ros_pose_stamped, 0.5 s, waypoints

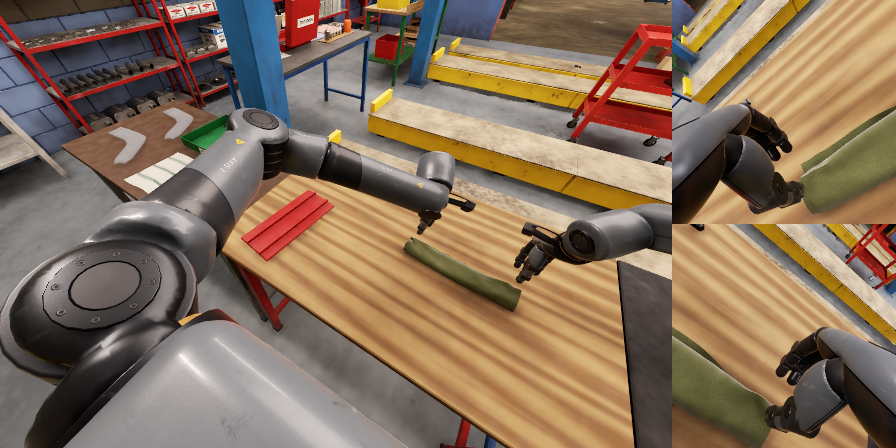R 612 -191 89, -24 3 -97, 97 -8 -24, 36, tips 17 20 123, 26 73 124, 6 73 125, -15 73 121. L 630 61 89, -23 3 -97, -97 7 23, 37, tips 17 -20 124, 26 -74 125, 6 -74 124, -13 -40 66. Base. Camera 117 40 621, 55 34 -76, 52 -85 0
right_pose: {position: {x: 0.6119, y: -0.1908, z: 0.0891}, orientation: {x: -0.731, y: -0.672, z: 0.078, w: 0.093}}
right_gripper: {position: 0.0363}
right_thumb: {thumb_x: 0.0169, thumb_y: 0.0203, thumb_z: 0.1233}
right_index: {index_x: 0.0259, index_y: 0.0728, index_z: 0.1243}
right_middle: {middle_x: 0.0056, middle_y: 0.0733, middle_z: 0.1248}
right_ring: {ring_x: -0.0149, ring_y: 0.0732, ring_z: 0.1209}
left_pose: {position: {x: 0.6302, y: 0.0614, z: 0.0893}, orientation: {x: 0.675, y: -0.728, z: -0.091, w: 0.073}}
left_gripper: {position: 0.0370}
left_thumb: {thumb_x: 0.0169, thumb_y: -0.0201, thumb_z: 0.1235}
left_index: {index_x: 0.0259, index_y: -0.0735, index_z: 0.1248}
left_middle: {middle_x: 0.0056, middle_y: -0.0736, middle_z: 0.1242}
left_ring: {ring_x: -0.0131, ring_y: -0.0404, ring_z: 0.0664}
base: {forward: 0.0000, left: 0.0000, turn_left: 0.000}

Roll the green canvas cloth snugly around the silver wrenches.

right_pose: {position: {x: 0.5513, y: -0.2080, z: 0.1322}, orientation: {x: -0.735, y: -0.678, z: -0.017, w: -0.008}}
right_gripper: {position: 0.0366}
right_thumb: {thumb_x: 0.0169, thumb_y: 0.0204, thumb_z: 0.1233}
right_index: {index_x: 0.0255, index_y: 0.0729, index_z: 0.1242}
right_middle: {middle_x: 0.0056, middle_y: 0.0733, middle_z: 0.1249}
right_ring: {ring_x: -0.0148, ring_y: 0.0732, ring_z: 0.1209}
left_pose: {position: {x: 0.5718, y: 0.0855, z: 0.1339}, orientation: {x: 0.680, y: -0.733, z: 0.008, w: -0.016}}
left_gripper: {position: 0.0374}
left_thumb: {thumb_x: 0.0169, thumb_y: -0.0202, thumb_z: 0.1235}
left_index: {index_x: 0.0255, index_y: -0.0735, index_z: 0.1248}
left_middle: {middle_x: 0.0056, middle_y: -0.0742, middle_z: 0.1242}
left_ring: {ring_x: -0.0133, ring_y: -0.0410, ring_z: 0.0660}
base: {forward: 0.0002, left: 0.0000, turn_left: 0.000}
